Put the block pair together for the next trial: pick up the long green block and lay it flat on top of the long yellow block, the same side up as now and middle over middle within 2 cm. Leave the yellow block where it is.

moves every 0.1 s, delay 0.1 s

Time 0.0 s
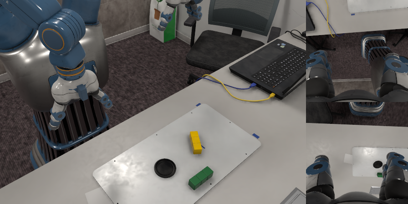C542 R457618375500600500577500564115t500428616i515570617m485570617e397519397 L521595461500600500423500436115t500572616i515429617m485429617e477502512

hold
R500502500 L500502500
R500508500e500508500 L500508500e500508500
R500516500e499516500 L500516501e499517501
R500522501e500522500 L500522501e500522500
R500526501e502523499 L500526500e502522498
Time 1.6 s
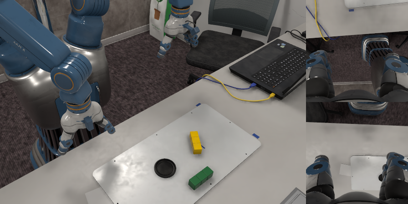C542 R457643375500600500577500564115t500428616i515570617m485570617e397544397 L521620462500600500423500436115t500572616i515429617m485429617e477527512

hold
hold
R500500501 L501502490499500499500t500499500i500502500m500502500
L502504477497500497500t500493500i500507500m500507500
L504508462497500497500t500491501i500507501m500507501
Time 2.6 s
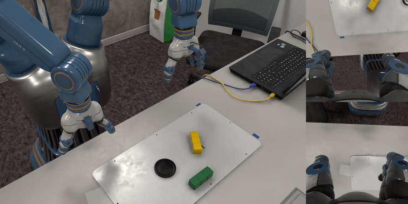C542 R457643376500600500577500564115t500428616i515570617m485570617e397544397 L526626432507600493423500436104t500564617i515437618m485437618e485533495

L506512447496500497500t500495501i500504501m500504501
L506513447496500497500t500485503i500512502m500512502
L506513447496500496500t500498500i500502500m500502500
L506513447496500496500t500493501i500506501m500506501e505528464
L507515448496500497500t500506498i500495499m500495499
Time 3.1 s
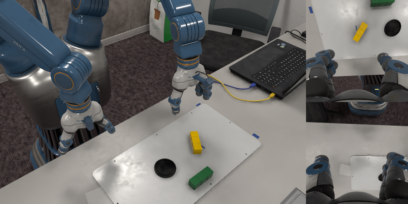C542 R457643375500600500577500564115t500428616i515570617m485570617e397544397 L530633403513598487424501436089t500556618i515444619m485444619e490545474

L507516449496500497500i500496499m500496499
R500500500 L506517448496500496500
L506518449496500496500
L506519453496500497500
L506519459496500497500
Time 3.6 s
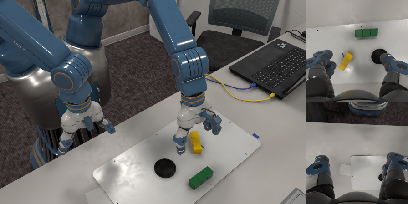C542 R457643375500600500577500564115t500428616i515570617m485570617e397544397 L534642375518596481424502435097t500561616i515441618m485441618e490565453

L505516468496500496500
L503513477496500496500
L502507487
L501503495
hold
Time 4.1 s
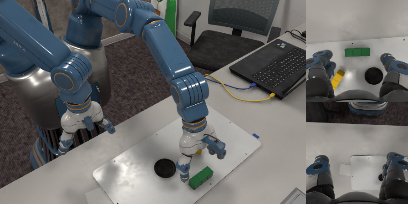C542 R457643375500600500577500564115t500428616i515570617m485570617e397544397 L536650362523594476424502435098t500561616i515440618m485440618e487585442

hold
hold
hold
L502506499t500499500i500502500m500502500
L503512498t500498500i500501500m500501500
L503518498i500501500m500501500
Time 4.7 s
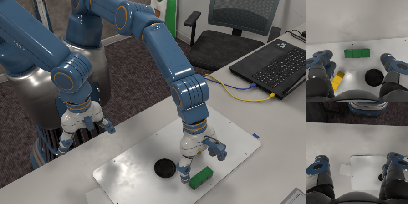C542 R457643375500600500577500564115t500428616i515570617m485570617e397544397 L536652361523594476424502435097t500561616i515441618m485441618e487587441

L502519498499500499500t500495500i500504500m500504500
L500517499
L500513500t500495500i500504500m500504500
L500509501t500495500i500504500m500504500
L500506501t500495500i500504500m500504500
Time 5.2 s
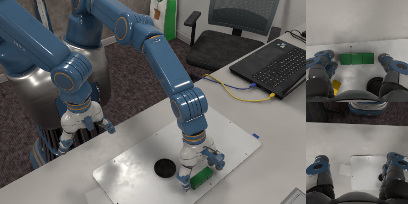C542 R457643375500600500577500564115t500428616i515570617m485570617e397544397 L537661361524594475424502435087t500555616i515445618m485445618e486595440

Lt500495500i500504500m500504500
Lt500495500i500505500m500505500
Lt500495500i500505500m500505500
L500500500t500495500i500505500m500505500
Lt500495500i500505500m500505500
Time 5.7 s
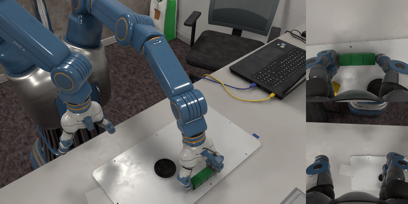C542 R457643375500600500577500564115t500428616i515570617m485570617e397544397 L537661361524594475424502435076t500549616i515450618m485450618e487595440

Lt500495500i500505500m500505500
L500498500500499500500t500499500i500501500m500501500
L500493500500493500500t500496500i500503500m500503500
L499486501500486500500t500493499i500505500m500505500
L499477505500482500500t500491499i500506500m500506500
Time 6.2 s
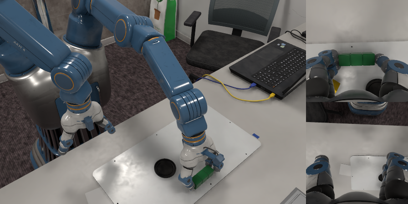C542 R457643375500600500577500564115t500428616i515570617m485570617e397544397 L537660361525594477429502430072t500547616i515452618m485452618e486596440

L499471509500481500500t500491499i500507500m500507500
L499474517500481500500i500508499m500508499
L499481524500481500500
L500488530500481500500
L499493533501482500500
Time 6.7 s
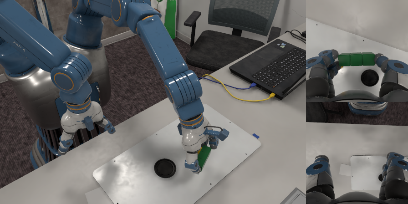C542 R457643375500600500577500564115t500428616i515570617m485570617e397544397 L537648369532594487458502409070t500545616i515453617m485453617e484579442

L499498534501482500500e500472512
L499501533500481500500
L500503531500481500500
L499504527500481500500
L499505520501482500500
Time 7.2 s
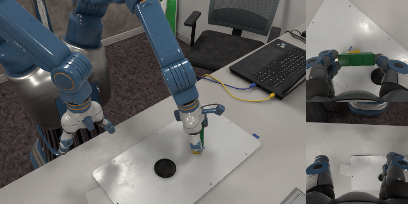C542 R457643375500600500577500564115t500428616i515570617m485570617e397544397 L536648387534594499492502400070t500546616i515453617m485453617e483564448

L500505514501484500500
L499504508500491500500e494501494
L499502504500497500500e495500496
Le498501498
hold
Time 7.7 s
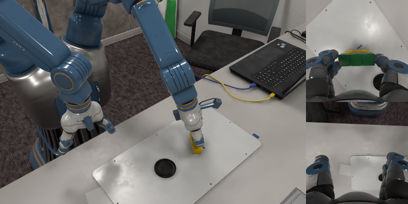C542 R457643375500600500577500564115t500428616i515570617m485570617e397544397 L536650392534594505511502401070t500546616i515453617m485453617e480563446

hold
hold
hold
L500504499
L500508499500499499500e496506493
L500510500e494506492
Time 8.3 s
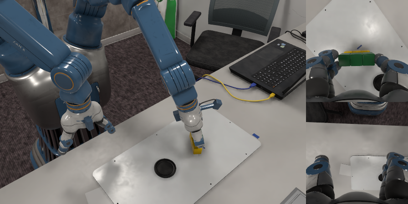C542 R457643375500600500577500564115t500428616i515570617m485570617e397544397 L536652392534594506511502401070t500546616i515453617m485453617e479564445

L500509499500500499500e495506493
L500506500e496504495
L500503500e496502497
hold
L500500501
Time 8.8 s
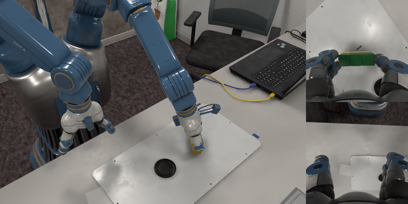C542 R457643375500600500577500564115t500428616i515570617m485570617e397544397 L536655391535593506511502401070t500546616i515453617m485453617e477566443

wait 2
L499500500t500494499i499505500m501505500
Lt500498500i500502500m500502500
Lt500501500i500499500m500499500
Lt500501500i500499500m500499500
Lt500502500i500498500m500498500
L500499500t500502500i500497500m500497500
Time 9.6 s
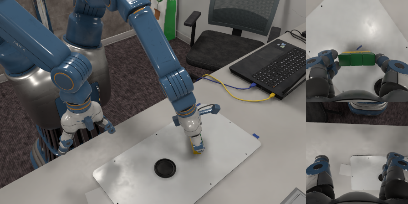C542 R457643375500600500577500564115t500428616i515570617m485570617e397544397 L536655391535593506511502401073t500547616i515452617m485452617e477566443

L500492500t500507500i500494500m500494500e494497498
L500482501t500512500i500489500m500489500
L499468501t500516500i500485500m500485500
L498459504t500514500i500488500m500488500
L493456508
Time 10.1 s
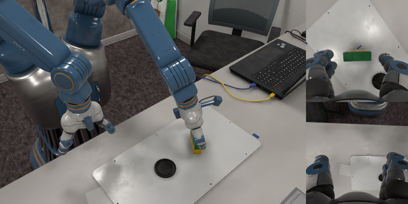C542 R457643375500600500577500564115t500428616i515570617m485570617e397544397 L536645392535593506511502401097t500560616i515440618m485440618e475562444

L489459512
L488469515t500501500
L490481515
L494492508
L498497502
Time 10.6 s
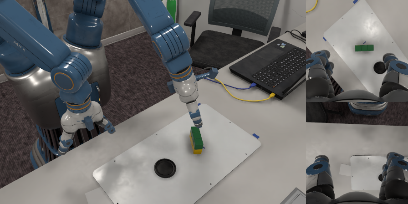C542 R457643375500600500577500564115t500428616i515570617m485570617e397544397 L530629398535593505511502401108t500566616i515435618m485435618e470548452

hold
hold
hold
hold
hold
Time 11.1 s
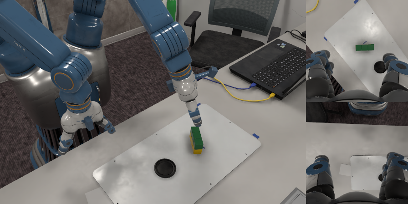C542 R457643375500600500577500564115t500428616i515570617m485570617e397544397 L530629398535593506511502401108t500566616i515435618m485435618e469547452

hold
hold
hold
hold
hold
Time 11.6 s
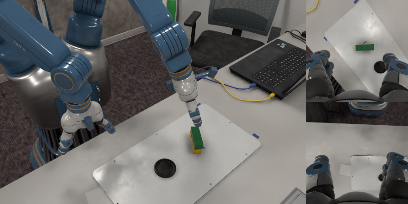C542 R457643375500600500577500564115t500428616i515570617m485570617e397544397 L530629398535593506511502401108t500566616i515435618m485435618e469547452

done
